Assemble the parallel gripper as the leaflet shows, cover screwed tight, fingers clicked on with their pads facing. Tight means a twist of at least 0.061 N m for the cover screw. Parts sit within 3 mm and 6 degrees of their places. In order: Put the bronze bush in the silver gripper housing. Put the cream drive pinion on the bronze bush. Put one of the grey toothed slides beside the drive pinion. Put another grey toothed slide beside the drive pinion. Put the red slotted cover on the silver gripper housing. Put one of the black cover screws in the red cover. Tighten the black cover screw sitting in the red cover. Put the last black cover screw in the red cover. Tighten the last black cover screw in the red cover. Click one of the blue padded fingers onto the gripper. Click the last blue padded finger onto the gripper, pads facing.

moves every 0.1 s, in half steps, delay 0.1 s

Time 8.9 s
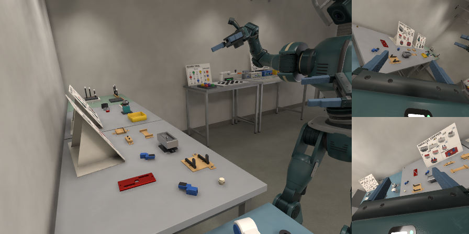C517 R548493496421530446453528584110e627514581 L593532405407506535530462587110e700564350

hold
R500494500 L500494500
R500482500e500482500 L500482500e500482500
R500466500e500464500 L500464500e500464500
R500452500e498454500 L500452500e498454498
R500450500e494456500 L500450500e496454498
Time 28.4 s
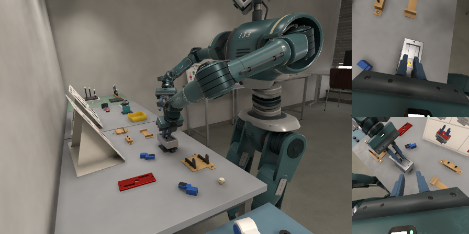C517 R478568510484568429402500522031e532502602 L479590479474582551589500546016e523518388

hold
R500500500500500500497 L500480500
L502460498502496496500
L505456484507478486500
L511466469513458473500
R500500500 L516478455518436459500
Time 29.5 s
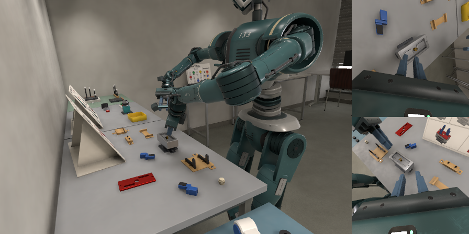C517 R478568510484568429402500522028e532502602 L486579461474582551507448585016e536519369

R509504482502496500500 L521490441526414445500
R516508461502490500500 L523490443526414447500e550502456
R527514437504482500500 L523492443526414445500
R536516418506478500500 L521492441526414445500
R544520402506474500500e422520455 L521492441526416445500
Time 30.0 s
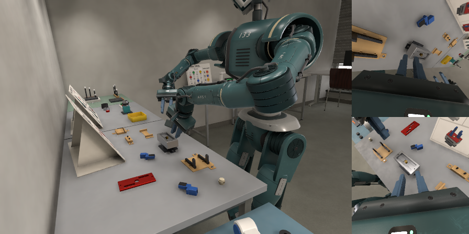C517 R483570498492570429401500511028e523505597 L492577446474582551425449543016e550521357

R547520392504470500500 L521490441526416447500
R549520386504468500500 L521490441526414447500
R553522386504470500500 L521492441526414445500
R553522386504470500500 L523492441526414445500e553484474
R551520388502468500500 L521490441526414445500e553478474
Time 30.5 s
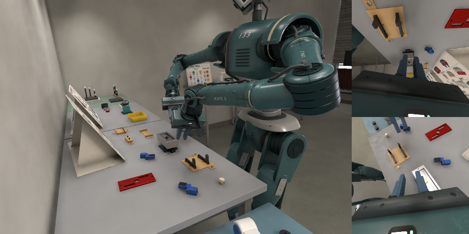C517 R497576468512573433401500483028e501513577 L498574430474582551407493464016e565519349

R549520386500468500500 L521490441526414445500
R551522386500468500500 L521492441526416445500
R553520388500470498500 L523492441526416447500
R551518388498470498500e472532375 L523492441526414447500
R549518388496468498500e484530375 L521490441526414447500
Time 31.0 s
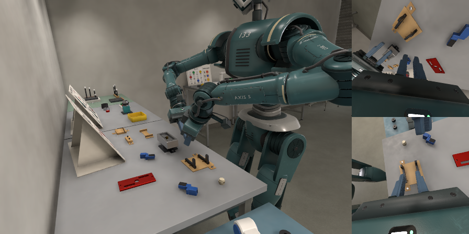C517 R511581439531573439410501456028e488522545 L504572414474582551467542416016e580514344

R551520388496468498500 L521490443526414445500
R551520390496470498500 L521492441526414445500
R549518392496472498500 L521492441526416445500
R542516404494474496500 L521490441526416447500
R536516420494478496500 L521490441526414445500
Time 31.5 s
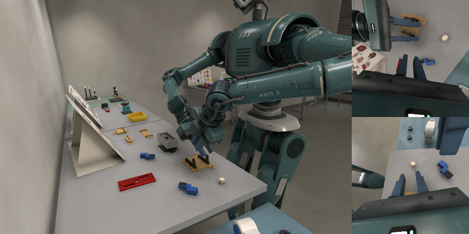C517 R524586410549569447426501433028e493531513 L510569399474582551555556438016e592508342

R522520449496486498500 L521490441526414445500
R511522473498494500500 L521490441526414447500
R502514492 L521492441526416447500
L521492443526418447500
L520492447522424451500
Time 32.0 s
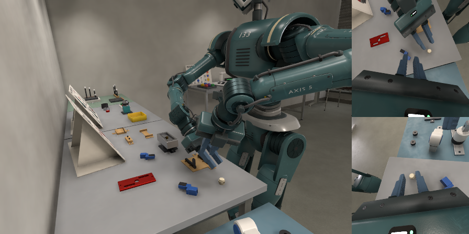C517 R527590403553568449431500428028e497535504 L516567383474581552597523512016e602502342

L516496455518436459500
L511506471513458473500
L505514486507478486500
L502512496
L500506498
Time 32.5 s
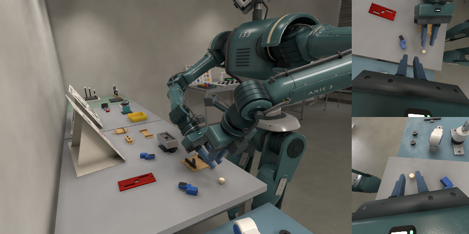C517 R527590403553568449431500428028e497535504 L519568376474582552589499546016e605501343

L500502500
hold
hold
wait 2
R504512496
R508524492
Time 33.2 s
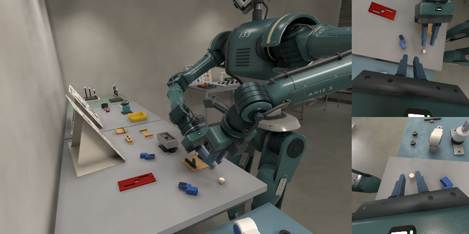C517 R527591403553568449431500428028e498535504 L519568376474582552589500545016e605501343

R512532489
R509534488
R512532489
R510526492
R510522494
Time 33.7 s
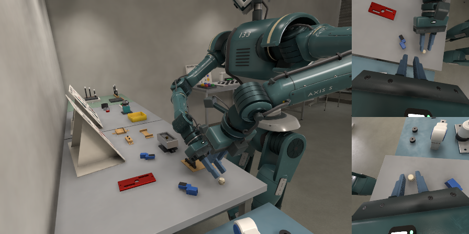C517 R530599400553568449431500428028e502540500 L519568376474582552589500545016e605501343

R510518494
R506510496
hold
hold
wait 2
R500500500500498500472
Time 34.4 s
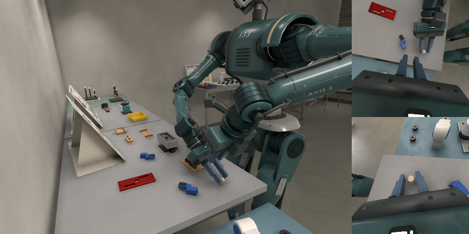C517 R532601399553568449431500428028e504541499 L519568376474582552589500545016e605501343

hold
R500500500500500500500
hold
hold
hold
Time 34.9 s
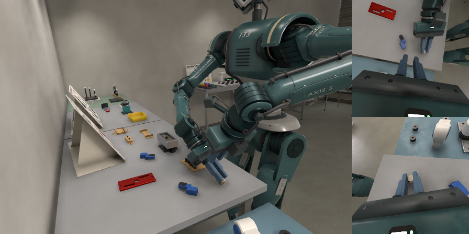C517 R532601399553568449431500428015e504541499 L519568376474582552589500545016e605501343

R500482500
R498464502
R494450510
R487450521500502500500
R476454535500504500500
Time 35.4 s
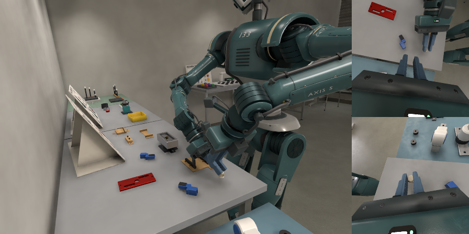C517 R530592402552568449430500428015e499536503 L519568376474582552589500545016e605501343

R464462554500506500500
R451474576500510500500
R440482593500512500500
R434486601500512500500
R434486601502512500500e485476607
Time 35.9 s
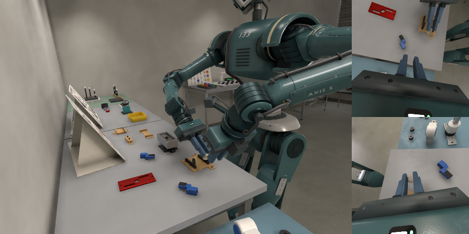C517 R517585422547569444424499435015e491531526 L519568376474582552589500545016e605501343

R435486603502512500500e495476604
R435486603500510500500e505480604
R435486603500510498500e513480602
R435488603500512498500
R433486603500512500500
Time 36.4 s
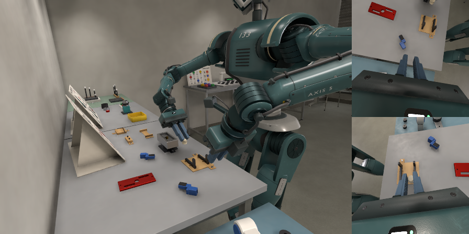C517 R499581449541569440417500444015e492525553 L519568376474582552589500545016e605501343

R435488603500512500500
R434486601500512500500
R436488597500512500500
R444490587500510500500
R455494572500508500500
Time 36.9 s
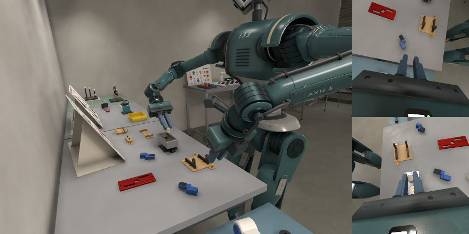C517 R482578474534568435412500453015e500521572 L519568376474582552589500545016e605501343

R472506545500506500500
R485518523
hold
R498504500
hold
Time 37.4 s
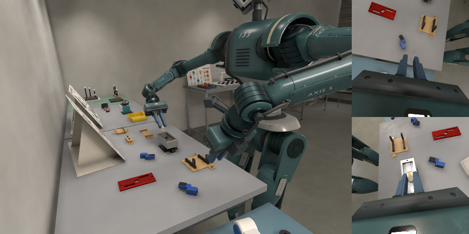C517 R478580480532568435410500455015e502521575 L519568376474582552589500545016e605501343

hold
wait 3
R506506494506500502500
R509512488512500505500
R513514483516500507500
R515514483516500507500e483484485
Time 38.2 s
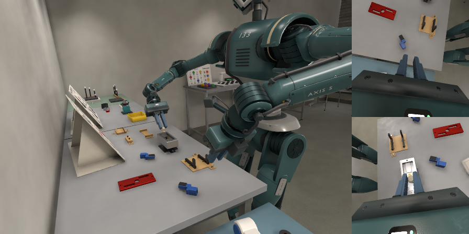C517 R480582478530574440410500455015e500520573 L519568376474582552589500545016e605501343

R513514483516500509500
R513514483518500509500
R513514483516500507500
R511514485514500507500
R506512492
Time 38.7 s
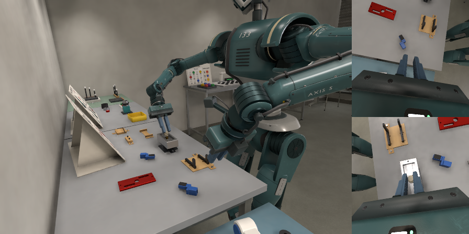C517 R483586474524584451411500455015e496517568 L519568376474582552589500545016e605501343

R502510498504500502500
R498508504
R498504504
R498502504
R498500504498500500500
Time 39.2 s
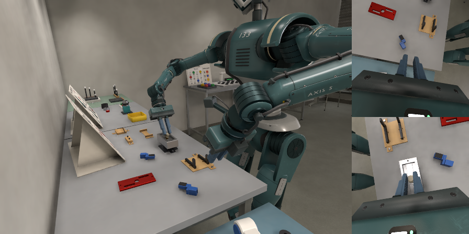C517 R483587474523585453411500455015e496517567 L519568376474582552589500545016e605501343

R498500504492500496500
R498500504486500493500
R498502504482500491500
R496502504478500491500
R498502504477500489500
